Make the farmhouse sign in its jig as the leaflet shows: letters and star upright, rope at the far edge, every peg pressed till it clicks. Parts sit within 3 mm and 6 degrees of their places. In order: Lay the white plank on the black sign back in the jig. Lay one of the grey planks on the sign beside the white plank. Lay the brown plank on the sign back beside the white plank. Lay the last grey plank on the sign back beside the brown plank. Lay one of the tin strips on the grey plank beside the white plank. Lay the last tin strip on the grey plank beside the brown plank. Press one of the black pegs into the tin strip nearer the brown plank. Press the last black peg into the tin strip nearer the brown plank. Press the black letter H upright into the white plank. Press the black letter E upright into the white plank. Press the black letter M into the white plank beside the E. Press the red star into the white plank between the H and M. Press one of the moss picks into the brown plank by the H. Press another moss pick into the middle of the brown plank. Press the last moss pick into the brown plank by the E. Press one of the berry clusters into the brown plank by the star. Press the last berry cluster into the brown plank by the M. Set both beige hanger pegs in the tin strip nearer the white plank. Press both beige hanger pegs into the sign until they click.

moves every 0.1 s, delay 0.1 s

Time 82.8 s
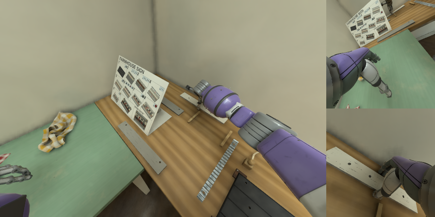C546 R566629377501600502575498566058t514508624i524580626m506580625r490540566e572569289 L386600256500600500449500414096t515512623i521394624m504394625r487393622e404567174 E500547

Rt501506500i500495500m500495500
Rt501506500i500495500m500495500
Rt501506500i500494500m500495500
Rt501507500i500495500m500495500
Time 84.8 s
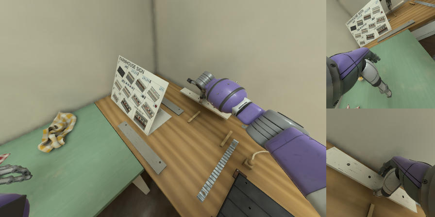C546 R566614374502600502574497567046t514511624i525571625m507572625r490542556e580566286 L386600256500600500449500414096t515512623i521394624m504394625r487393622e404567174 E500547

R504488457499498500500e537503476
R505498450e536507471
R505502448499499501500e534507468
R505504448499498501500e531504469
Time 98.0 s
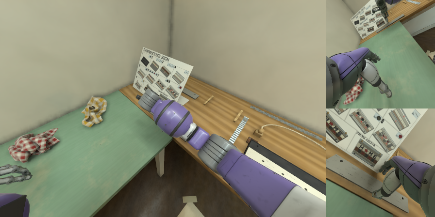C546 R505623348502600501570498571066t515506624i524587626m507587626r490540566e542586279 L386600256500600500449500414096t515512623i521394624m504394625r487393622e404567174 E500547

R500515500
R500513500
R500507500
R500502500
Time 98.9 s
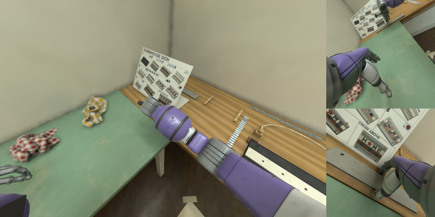C546 R505629348501600501570498571063t515507624i524585626m507585626r490540566e542587278 L386600256500600500449500414096t515512623i521394624m504394625r487393622e404567174 E500547

Ri500496500m500495500
Rt500506501i500495500m500495500
Rm500495500
Rt500505500i500495500m500494500
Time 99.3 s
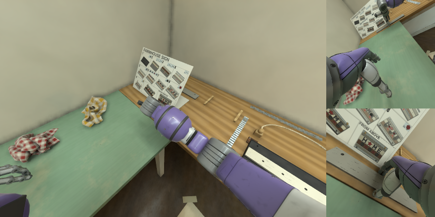C546 R504629348501600501570498571056t514509625i524579626m507579626r490540566e542587278 L386600256500600500449500414096t515512623i521394624m504394625r487393622e404567174 E500547

Ri500495500m500494500
Ri500494500m500499500
Rt501505500i500494500
Rt501501500i500497500
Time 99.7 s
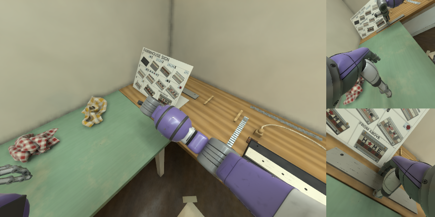C546 R505629348501600501570498571051t515509624i524574626m507576626r490540566e542587278 L386600256500600500449500414096t515512623i521394624m504394625r487393622e404567174 E500547

R501501500t501514499i499494499m499493498r500500499
R501496500t502528496i499488497m499486496r500500497
R501490500t503538491i498483495m499483494
R501484501500499500500t503536492r500500497
R500481500500497501500t503537491i498481495m500482494r500500497
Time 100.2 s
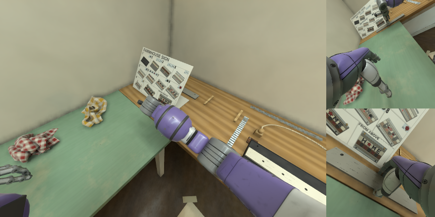C546 R505626348501600501570498571046t515512624i524573625m506573625r490540563e543587279 L386600256500600500449500414096t515512623i521394624m504394625r487393622e404567174 E500547

R501476500499495501500
R504470499498493501500r500500497
R514468495498491501500
R526471491498489502500r500501497e535499501
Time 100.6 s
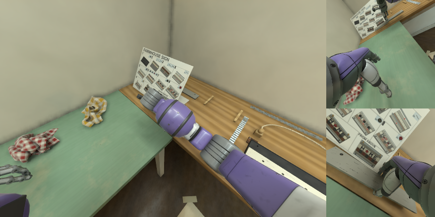C546 R506615347500600500564500577046t515512624i524573625m507573625r490540560e548585280 L386600256500600500449500414096t515512623i521394624m504394625r487393622e404567174 E500547

R537483486497488502500e545503493
R546494483497487502500e551506485
R549501482496487502500r500501498e553506479
R549503482496488501500e552503476
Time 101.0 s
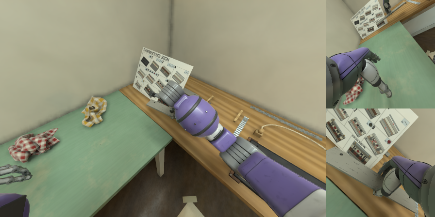C546 R523609341497600496549505587046t515512624i524573625m507573625r490541557e569587275 L386600256500600500449500414096t515512623i521394624m504394625r487393622e404567174 E500547

R548503482496488501500e550499474
R547503483496488501500e548495472
R540502486497489501500
R531501489498492501500
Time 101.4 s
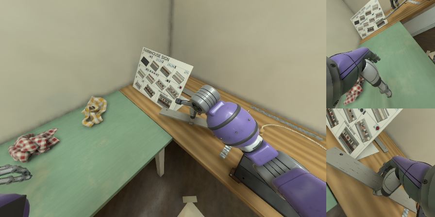C546 R543611333497600491532510594046t515512624i524573625m507573625r490542556e589586264 L386600256500600500449500414096t515512623i521394624m504394625r487393622e404567174 E500547

R518501493
R506500498499499500500
hold
hold
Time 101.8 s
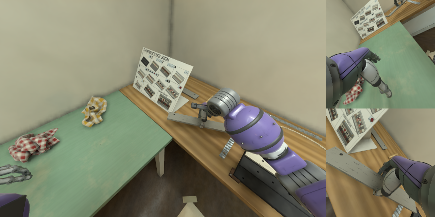C546 R549611331497599489527512596046t515512624i524573625m507573625r490542556e593585260 L386600256500600500449500414096t515512623i521394624m504394625r487393622e404567174 E500547

B500499499
B500496493
B500491481
B500484467
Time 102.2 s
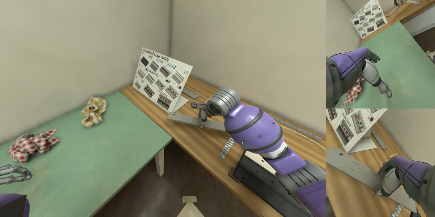C546 R549611331497599488527512596046t515512624i524573625m507573625r490542556e594585260 L386600257500600500449500414096t515512623i521394624m504394625r487393622e405567175 E500547

B499478454
B499473444
B499469436
B499466430
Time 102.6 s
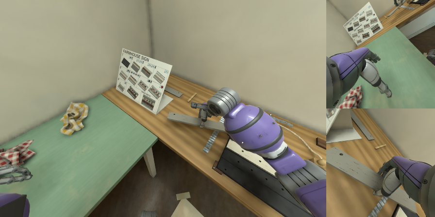C546 R549611331497599488527512596046t515512624i524573625m507573625r490542556e596585258 L386600257500600500449500414096t515512623i521394624m504394625r487393622e405567177 E500547

B498465428
B498465428
B499467433
B499470438
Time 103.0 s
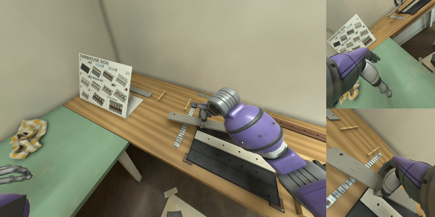C546 R549611331497599488527512596046t515512624i524573625m507573625r490542556e595585258 L386600256500600499449500414096t515512623i521394624m504394625r487393622e404567177 E500547

B499475447
B499481459
B500487472
B500493485
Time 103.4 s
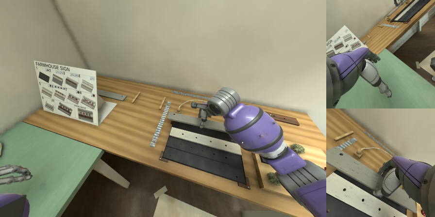C546 R549611331497599488527512596046t515512624i524573625m507573625r490542556e593585260 L386600256500600499449499414096t515512623i521394624m504394625r487393622e404567175 E500547

hold
hold
hold
hold
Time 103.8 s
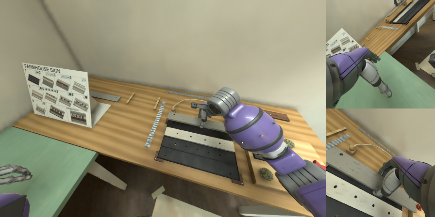C546 R549611331497599488527512596046t515512624i524573625m507573625r490542556e593585260 L386600256500600500449500414096t515512623i521394624m504394625r487393622e404567174 E500547

hold
R501510500
R501520500
R502524500
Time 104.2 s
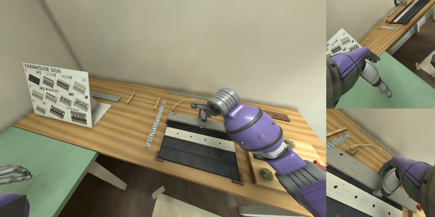C546 R549614331497599488527512596046t515512624i524573625m507573625r490542556e593586259 L386600256500600500449500414096t515512623i521394624m504394625r487393622e404567174 E500547

R502523501
R501519501499500500500
R500514500
R500511500
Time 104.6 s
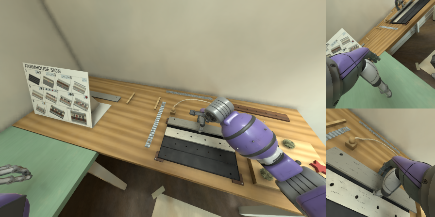C546 R550623331497599487527513595046t515512624i524573625m507573625r490542556e592588257 L386600256500600500449500414096t515512623i521394624m504394625r487393622e404567174 E500547

R500510500
hold
hold
hold
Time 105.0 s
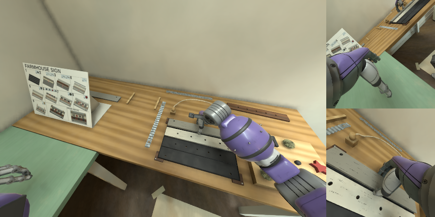C546 R550626331497599487527513595046t515512624i524573625m507573625r490542556e592589256 L386600256500600500449500414096t515512623i521394624m504394625r487393622e404567174 E500547

hold
hold
R499501499
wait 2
Rt502519498i499490499m499491498r500501500
Rt501500500i500499500m500499500r500500501
Rt500499500i500501500m500501500r500499500
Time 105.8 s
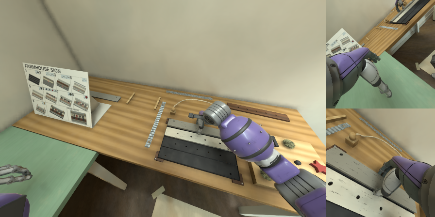C546 R550626331497599488527513595048t515511625i524573626m507574625r490543556e592589256 L386600256500600500449500414096t515512623i521394624m504394625r487393622e404567174 E500547

Rt500499500i500501500m500501500r500499500
Rt500499500i500502500m500502500
Rt500498500i500503500m500502500
Rt500495500i500511500m500510500r500499504
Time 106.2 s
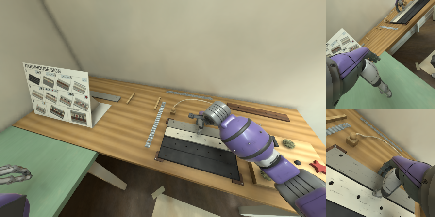C546 R550626331497599487527513595052t515509625i524576626m507576625r490542556e592589256 L386600256500600500449500414096t515512623i521394624m504394625r487393622e404567174 E500547

Rt500497500i499511500m500510500r500499505
Rt500500499i499507500m500507500r500499506
Rt500502500i500501500r500500506
R500496500
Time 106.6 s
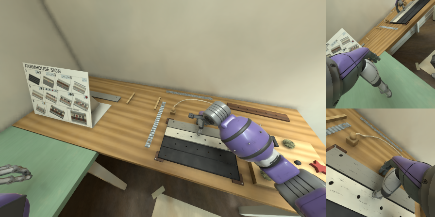C546 R550626331497599487527513595064t515507624i524586626m507585625r490540563e592589256 L386600256500600500449500414096t515512623i521394624m504394625r487393622e404567174 E500547

R500491500r500500503
R500485501i500500499
R500480501
R501475500
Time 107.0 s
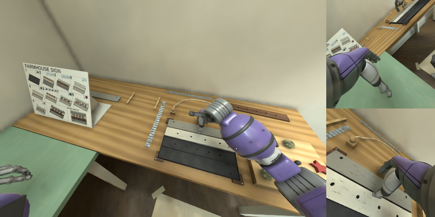C546 R550620331497599488527513595063t515508625i524585625m507585625r490540566e592587257 L386600256500600500449500414096t515512623i521394624m504394625r487393622e404567174 E500547

R501471500
R500476500
R500487500
hold
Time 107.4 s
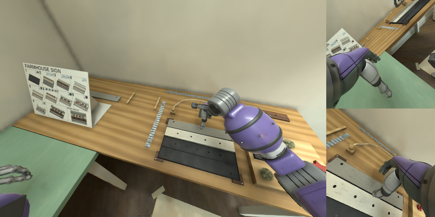C546 R550611331497599488527513595063t515508625i524586625m507585625r490540566e592585260 L386600256500600500449500414096t515512623i521394624m504394625r487393622e404567174 E500547

R500500500
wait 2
B499496500
B497491500
B496486500
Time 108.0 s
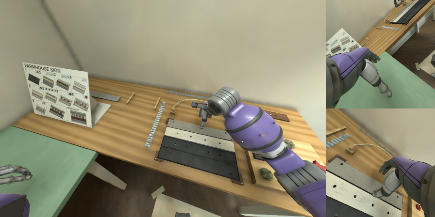C546 R550611331497599487527513595063t515508625i524586625m507585625r490540566e593585260 L386600256500600500449500414096t515512623i521394624m504394625r487393622e404567174 E500547

B495482500
B493478500
B492475500
B491471500
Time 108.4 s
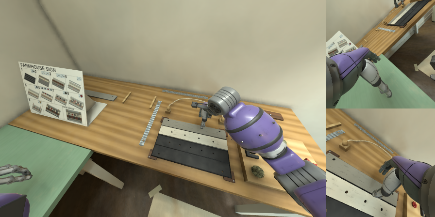C546 R550611331497599487527513595063t515508625i524586625m507585625r490540566e593585260 L386600256500600500449500414096t515512623i521394624m504394625r487393622e404567174 E500547

B491468500
B490465500
B490464500
B489463500
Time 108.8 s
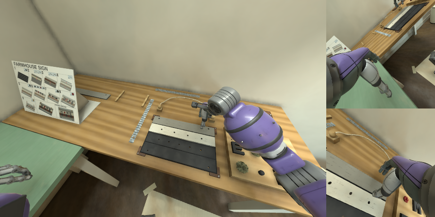C546 R550611331497599487527513595063t515508625i524586625m507585625r490540566e592585260 L386600256500600500449500414096t515512623i521394624m504394625r487393622e404567174 E500547

B489463500
B489463500
B489462500
B489462500
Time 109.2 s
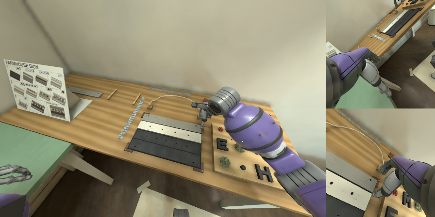C546 R550611331497599487527513595063t515508625i524586625m507585625r490540566e593585260 L386600256500600500449500414096t515512623i521394624m504394625r487393622e404567174 E500547

B489465499
B490467499
B491470500
B492473500
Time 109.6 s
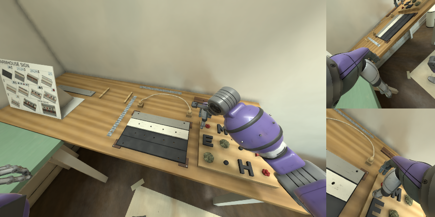C546 R550611331497599487527513595063t515508625i524586625m507585625r490540566e592585261 L386600256500600500449500414096t515512623i521394624m504394625r487393622e404567174 E500547

B493476500
B494480500
B495484500
B497489500
